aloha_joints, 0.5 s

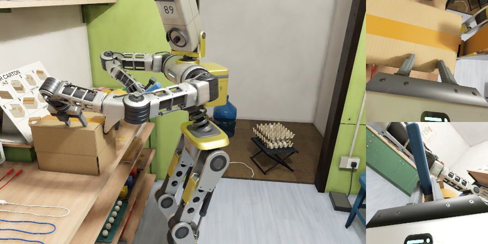R joints 94 23 -116 137 135 51 -111, 293 125 305, 30 94 15, 51 -30 81, 22. L joints 85 21 -72 56 112 -97 -81, 519 66 219, -30 -50 -82, -86 50 1, 59. Torso joints 428. Base. Camera 510 1222 675, -32 -87 -38, -94 34 1
[1.476, 0.364, -1.259, 0.985, 1.963, -1.689, -1.413, 0.54, 1.645, 0.405, -2.025, 2.390, 2.354, 0.891, -1.935, 0.20, 0.428, 0.000, 0.000, 0.000]

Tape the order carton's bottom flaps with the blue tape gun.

[1.469, 0.354, -1.271, 0.969, 1.951, -1.690, -1.419, 0.55, 1.584, 0.382, -2.078, 2.351, 2.268, 0.907, -1.967, 0.00, 0.428, 0.000, 0.000, 0.000]
